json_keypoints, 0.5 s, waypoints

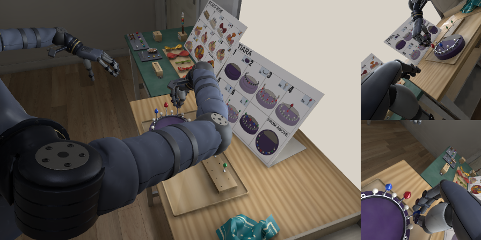R 638 44 106, -1 6 -100, 32 95 5, 3, tips 15 37 124, 24 54 125, 6 57 126, -10 40 62, -21 39 57. L 547 366 145, 15 -31 -94, -41 84 -35, 96, tips 15 12 123, 21 -106 124, 4 -106 125, -13 -107 122, -28 -104 102. Base. Camera 7 -477 738, 59 47 -66, 63 -78 1
{"right": {"points": [639.9, 36.8, 225.3, 634.7, 32.9, 104.9, 642.1, 54.8, 106.1], "thumb": [15.1, 37.2, 123.9], "index": [24.2, 53.7, 125.2], "middle": [6.2, 57.2, 125.7], "ring": [-10.1, 40.4, 62.4], "little": [-20.7, 39.2, 56.5]}, "left": {"points": [529.3, 403.1, 257.8, 523.4, 414.5, 125.1, 570.7, 316.5, 165.3], "thumb": [15.0, 12.0, 123.1], "index": [21.1, -105.7, 124.2], "middle": [4.0, -106.2, 125.3], "ring": [-12.6, -106.9, 121.5], "little": [-28.2, -104.4, 102.2]}, "base": [0.0, 0.0, 0.000]}

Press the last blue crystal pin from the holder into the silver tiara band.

{"right": {"points": [638.9, 38.0, 216.8, 634.0, 35.2, 96.5, 640.6, 54.6, 97.5], "thumb": [15.7, 43.9, 122.1], "index": [23.6, 50.8, 124.3], "middle": [6.1, 52.3, 123.4], "ring": [-10.0, 41.4, 59.3], "little": [-20.8, 40.2, 54.5]}, "left": {"points": [529.4, 403.0, 257.7, 523.5, 414.5, 125.1, 570.8, 316.5, 165.2], "thumb": [15.0, 11.9, 123.1]}, "base": [0.6, 0.0, 0.000]}
